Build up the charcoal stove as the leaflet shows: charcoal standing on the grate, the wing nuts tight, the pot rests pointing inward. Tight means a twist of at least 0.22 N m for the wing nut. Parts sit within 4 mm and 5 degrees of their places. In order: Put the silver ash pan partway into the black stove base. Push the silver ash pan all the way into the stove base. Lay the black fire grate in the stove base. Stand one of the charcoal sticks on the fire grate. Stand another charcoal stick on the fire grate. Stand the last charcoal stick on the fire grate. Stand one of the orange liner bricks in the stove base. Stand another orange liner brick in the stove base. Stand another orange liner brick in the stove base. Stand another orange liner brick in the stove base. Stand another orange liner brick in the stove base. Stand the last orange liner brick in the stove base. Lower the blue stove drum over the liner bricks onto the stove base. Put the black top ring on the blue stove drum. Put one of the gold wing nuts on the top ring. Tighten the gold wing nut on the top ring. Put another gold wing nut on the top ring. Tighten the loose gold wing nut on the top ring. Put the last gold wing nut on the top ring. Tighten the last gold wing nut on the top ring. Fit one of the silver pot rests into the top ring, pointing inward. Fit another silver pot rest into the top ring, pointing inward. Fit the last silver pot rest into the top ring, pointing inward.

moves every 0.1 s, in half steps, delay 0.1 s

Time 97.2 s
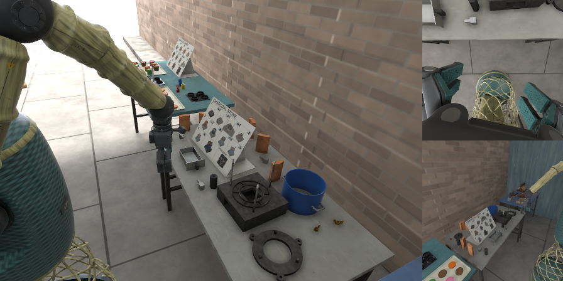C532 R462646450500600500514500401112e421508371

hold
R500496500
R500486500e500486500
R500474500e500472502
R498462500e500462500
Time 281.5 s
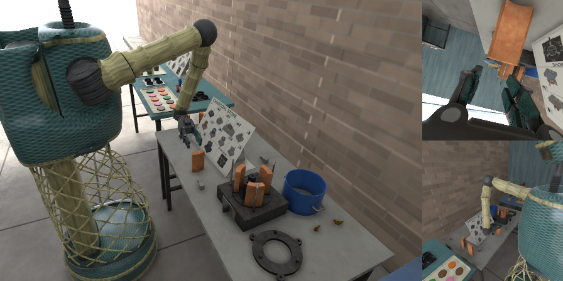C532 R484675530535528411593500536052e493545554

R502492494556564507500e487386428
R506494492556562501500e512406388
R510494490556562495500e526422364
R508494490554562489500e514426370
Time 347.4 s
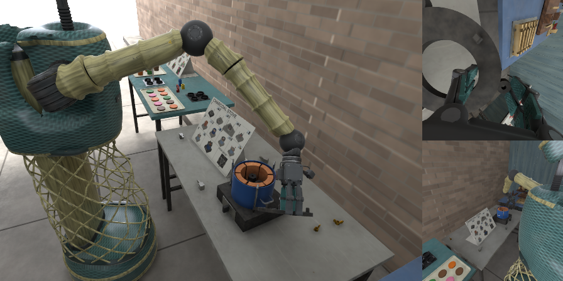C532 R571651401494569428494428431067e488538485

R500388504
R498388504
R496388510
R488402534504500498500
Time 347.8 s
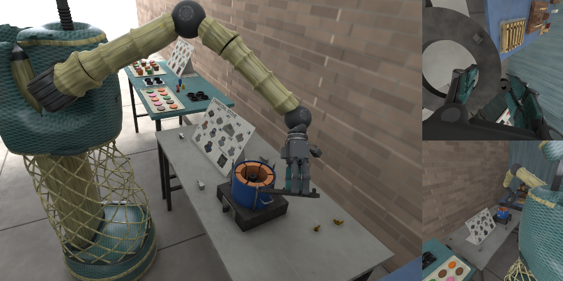C532 R571625401494570428494428431067e479521486

R477422560e460442529
R471452584504498498500e458442521
R465480598506498498500e460440497
R463492599506498500500e462442487
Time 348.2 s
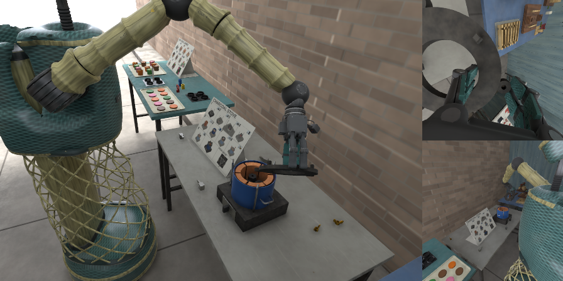C532 R567613412495570429494428430067e473512491

R465494600508496500500e466448486
R465496604e468456490
R463498605508498498500e472462488
R463500601508498498500e476466482
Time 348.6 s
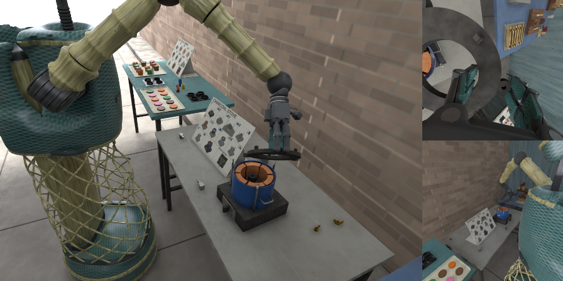C532 R559613433497571429496429429067e465502492

R467506592508498500500e484476484
R473524572508498500500e500494486
R481544550e514508474
R490552528e524520476
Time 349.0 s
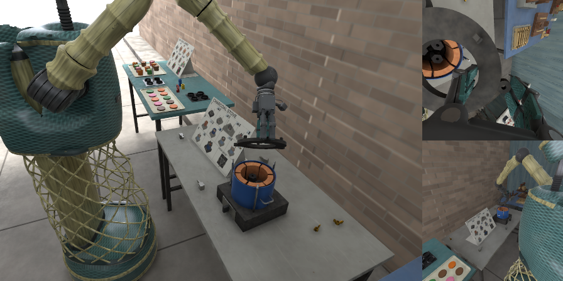C532 R552618453499572431497431428067e462499491

R494548512e524522486
R496538506e520520492
R496528506e518518494
R496516506e512510490
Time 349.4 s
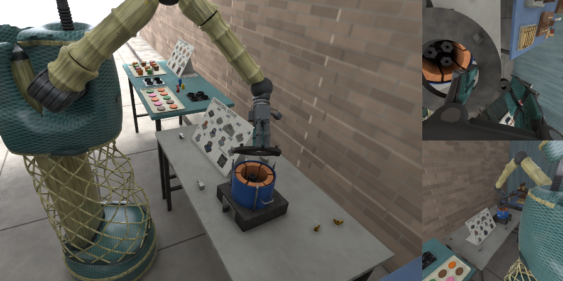C532 R551629455498572431497431428067e466503491

R496508504e508504490
R498500502e504502490
R498496502e502500488
Re502498488
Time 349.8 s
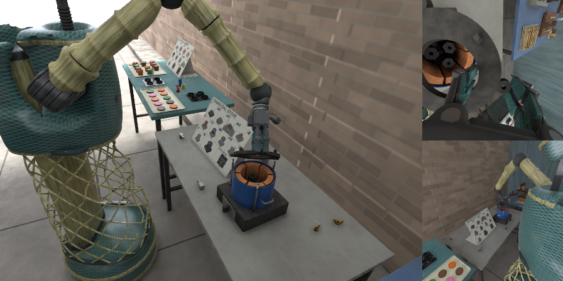C532 R551633455498572431497431428067e467505491

Re500496490
Re500496490
Re500496490
Re500496490
Re500496490
Re500496490
Re500496490
R498492504e500494490
R498500502508498498500e502494482
R500508502512496498500e504496476
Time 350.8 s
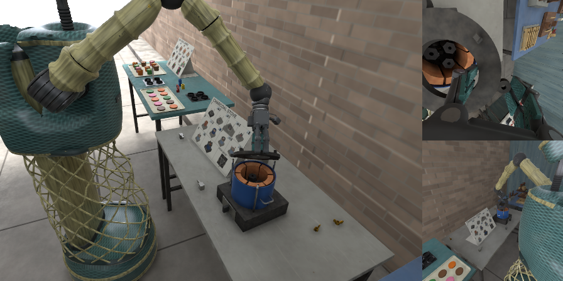C532 R551634456499573432497432427067e468505491

R498510498514496498500e504496472
R496508496512498498500e506498470
R496508496514500498500e507498462
R498510494516500498500e507498456
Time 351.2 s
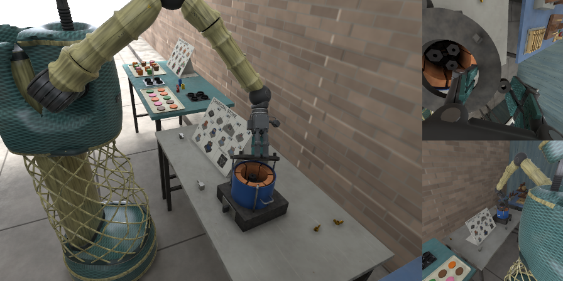C532 R551638454500577437498437423067e469505486

R498512488520500498500e507494438
R496516484526500500500e509494422
R496518484528500500500e507496414
R498520486530500498500e505498408
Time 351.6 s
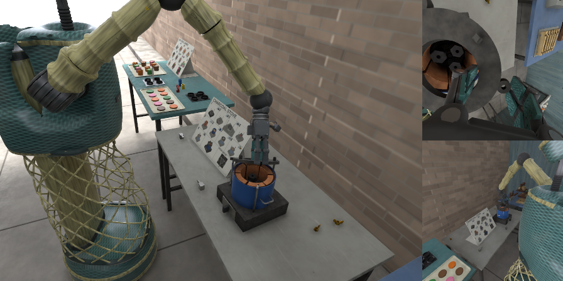C532 R551643451501586449498449414067e470504473

R498518490526500498500e505504416
R498514494522498498500e505506428
R498506498514498500500e503506452
R498498504508498500500e502504478
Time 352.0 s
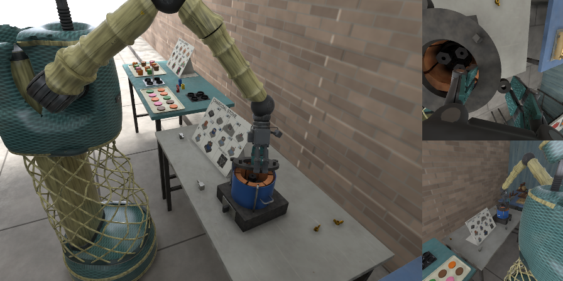C532 R551647448501592461497462408067e470505461

R498494504e502502490
Re502502492
Re502502490
Re502502492
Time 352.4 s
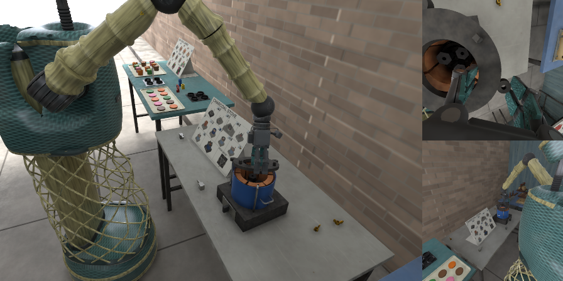C532 R551648448501593463497463407067e470505459

Re502502492
R498492504502500500500e502502492
Re502502492
Re502502492
Re502502492
Re502502492
R498496504504500500500e502504488
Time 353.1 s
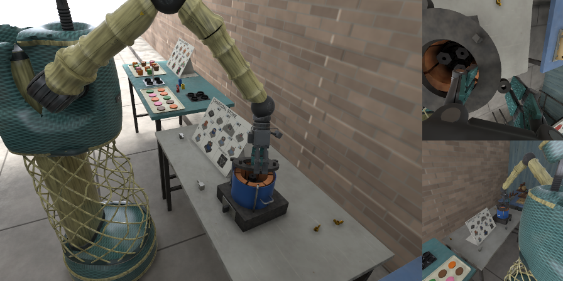C532 R551648448501593462497462407067e470505459

R498504500510500500500e502506466
R498512496518500498500e503510442
R498520496522498498500e503516428
R498522496522500498500e505522426
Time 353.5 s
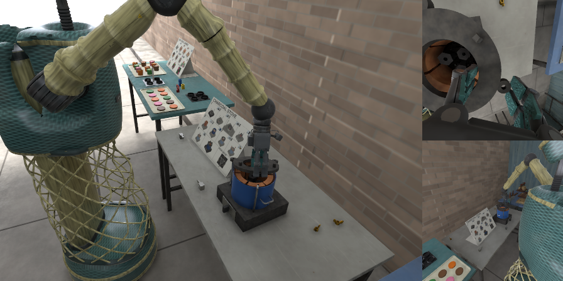C532 R551650447501595470497470405067e471505453

R498522498520500500500e505524434
R498520500518500500500e505522444
R498518502514498500500e505522452
R498514502512498500500e505520456
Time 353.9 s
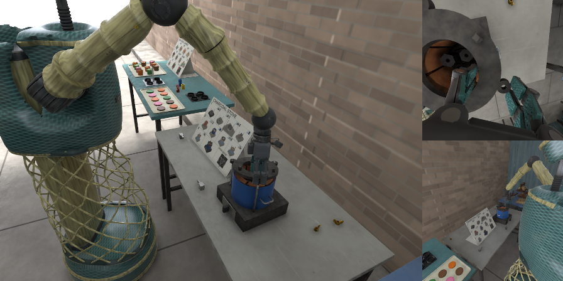C532 R551657446502598483497483402067e471510438

R496510500514500500500e501520454
R496510500512500498500e501520458
R496510500512500498500e501520458
R496510500512500500500e503522458
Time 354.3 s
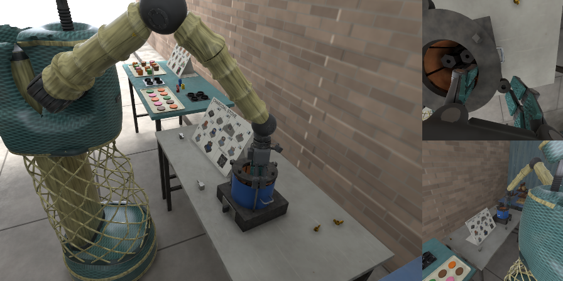C532 R551660445502600490497490401067e471513432

R498510500512498500500e501522458
R498514500512500498500e499522460
R498510500510500498500e500520468
R498504502504500500500e502512486
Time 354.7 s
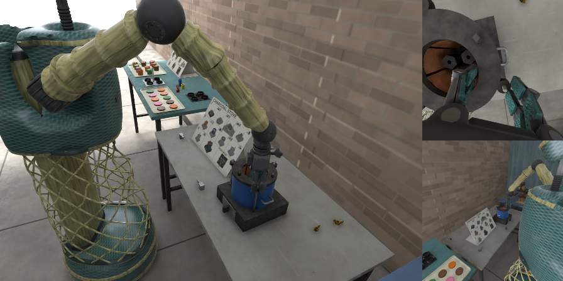C532 R551664445502600500497500400067e471518423

Re502504496
R498498502502500500500e502504498
Re502504500
R498498502e500504496
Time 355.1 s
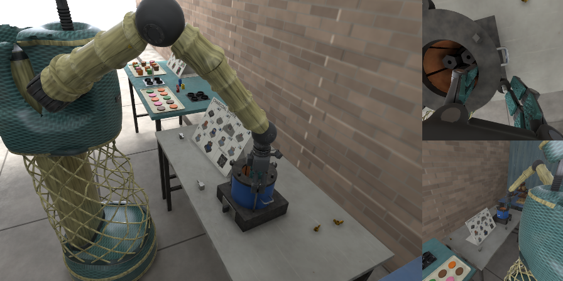C532 R551664445502600501497501400067e471519421

Re500506494
Re502506494
Re502506494
Re502504494
Re502504496
Re502504496
R498502502496498500514e502504496
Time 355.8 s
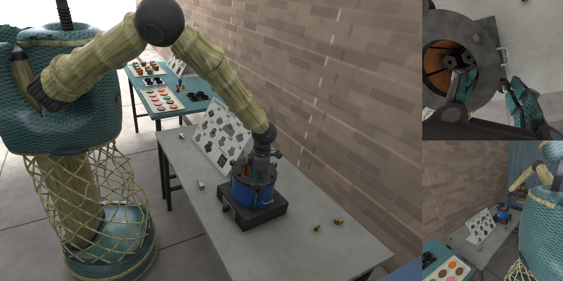C532 R551664445502600501497501400067e471519421

R498502502496498500512
hold
hold
hold
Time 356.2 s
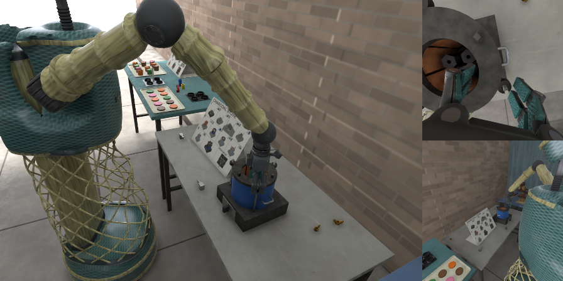C532 R551665445502600499498499400079e471519420

hold
R500482500
R500460500
R498440500
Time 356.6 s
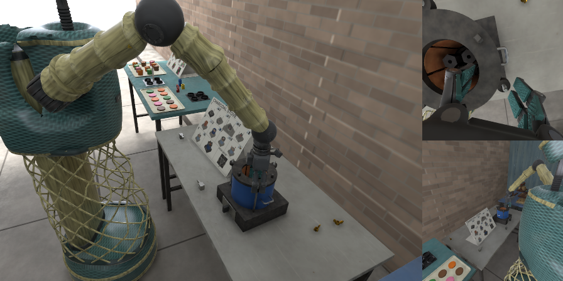C532 R551662445502600499498499400079e471518420

R498428502
R500426502e468464490
R500434500
R500448500
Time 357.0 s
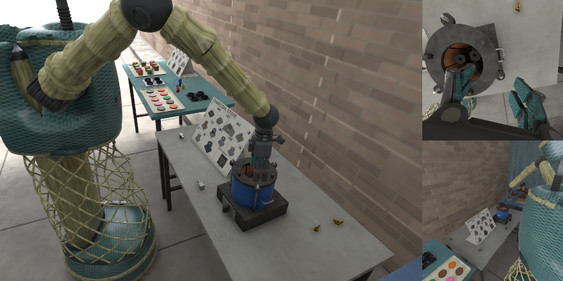C532 R551647445503600499498499400079e464510419

R502462502
R502480502
hold
hold
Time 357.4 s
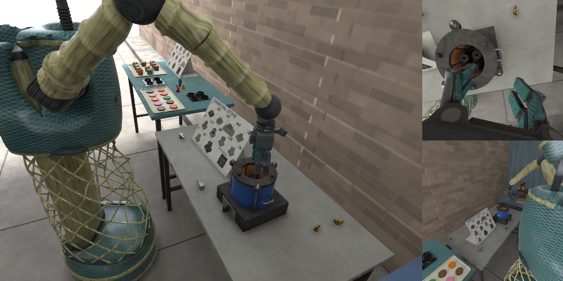C532 R551641445502600499498499400079e461506418

R498500500
hold
R500498504 B500500502
B500500509
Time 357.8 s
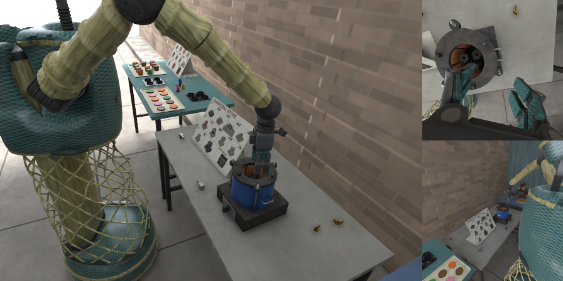C532 R551641445502600499498499400079e461506418

B500500520
B500500531
R502500504 B500500541
B500500550
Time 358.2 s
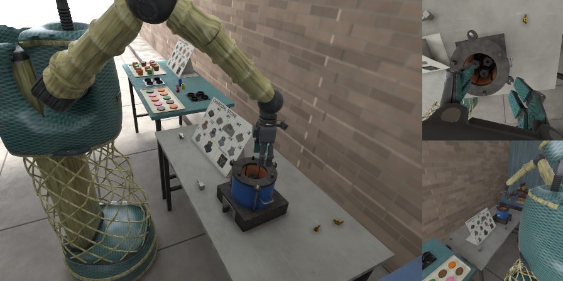C532 R556641459502600499505499400079e466506425

R500500504 B500500558
R500500504 B500500565
B500500571
R498498504 B500500575
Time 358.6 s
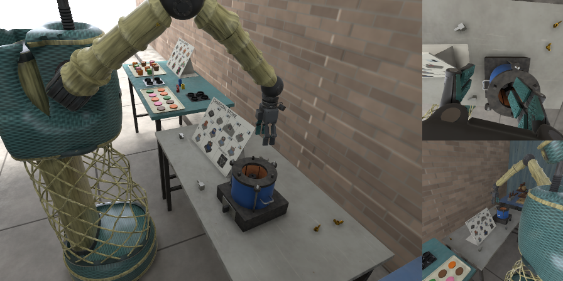C532 R564641499502600500523499403079e481506447

B500500578
B500500579
B500500579
R500500502 B500500576
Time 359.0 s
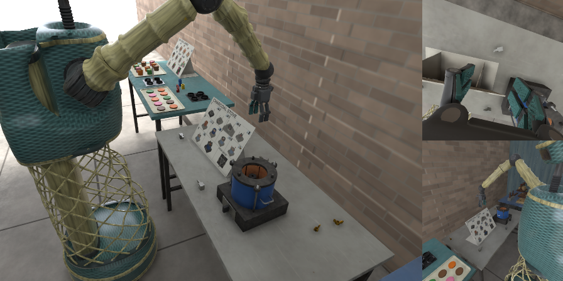C532 R563641550502600500545499411079e495506479

B500500574
B500500570
R498498498 B500500563
B500500556
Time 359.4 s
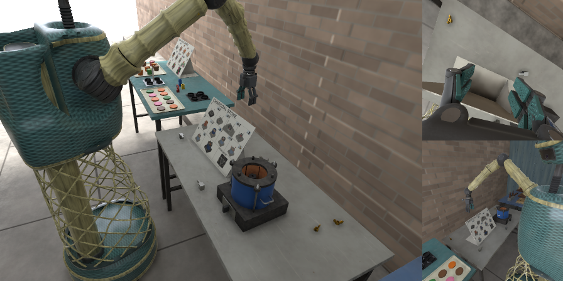C532 R551641595502600500564499423079e501506513

B500500547
R500500498 B500500537
R502500498 B500500527
R502498496 B500500517
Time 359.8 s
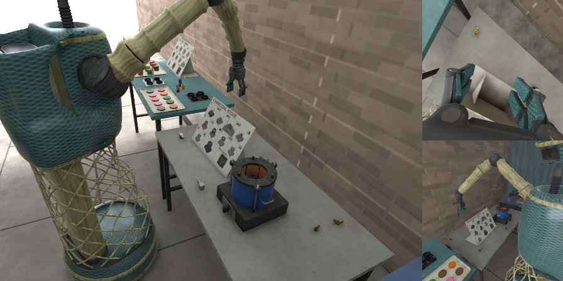C532 R539641622502600501574499433079e500506537

R502498494
hold
hold
R498500502
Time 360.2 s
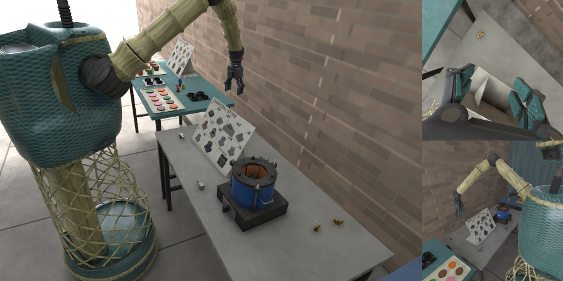C532 R538641624502600501575499434079e500506538

hold
hold
hold
R500516512500504500460
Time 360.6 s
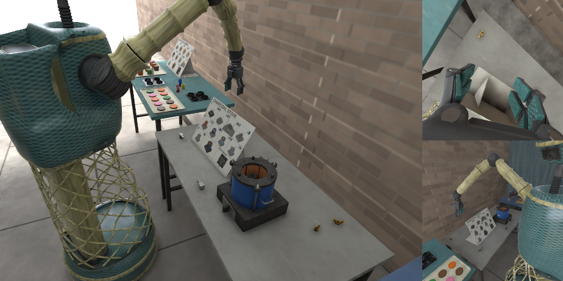C532 R538641624502600501575499433079e500506538

R502534528500508500460
R501556546500512500460
R501572558500516500463
R501586566500520502500
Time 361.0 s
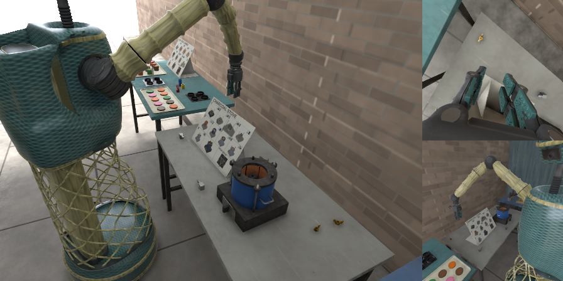C532 R538652633502600501568499427025e500515550

R503594574500522502500e505586584
R505600578500522500500e503594584
R503600578500524500500e497598582
R503592572502522500500e493594572
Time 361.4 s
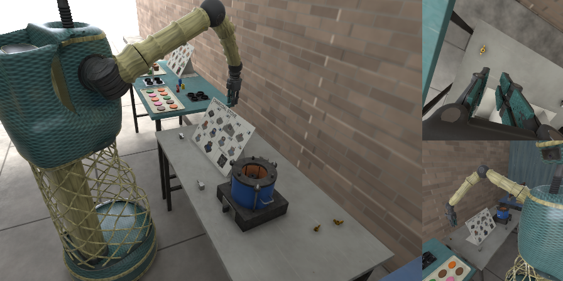C532 R539673649500600499555499416024e501535569

R501584564502518500500e491590562
R501570550502516498500e491576550
R501556536502512498500
R502540522502506498500
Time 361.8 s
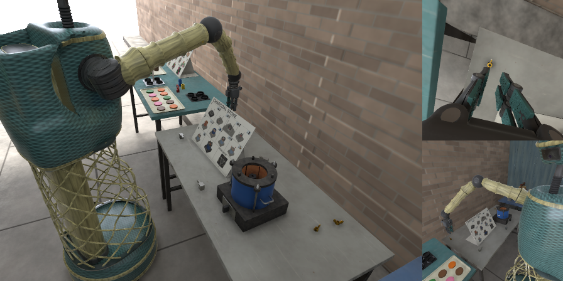C532 R540688660500600499545499411024e499549578

R502524512502504500500
R502510506
R502504502
R500502500
